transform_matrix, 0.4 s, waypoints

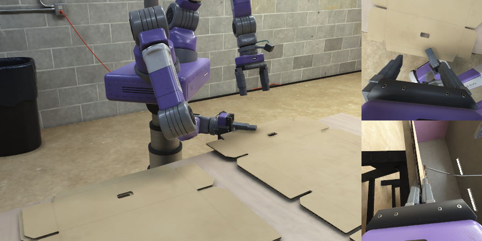R 362 -70 814, 100 -8 1, -1 1 100, 9. L 356 -22 949, 23 -20 -95, -67 -75 0, 94. Camera 456 -1180 1267, -29 89 -35, 95 30 -2
right matrix: 0.084 -0.011 0.996 0.362 0.996 0.013 -0.084 -0.070 -0.013 1.000 0.012 0.814; gripper: 0.009
left matrix: 0.709 -0.666 0.232 0.356 -0.634 -0.746 -0.205 -0.022 0.310 -0.002 -0.951 0.949; gripper: 0.094

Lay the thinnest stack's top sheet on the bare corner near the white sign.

right matrix: 0.077 -0.020 0.997 0.363 0.997 0.019 -0.077 -0.068 -0.018 1.000 0.022 0.802; gripper: 0.000
left matrix: 0.708 -0.667 0.233 0.356 -0.635 -0.745 -0.202 -0.023 0.308 -0.005 -0.951 0.949
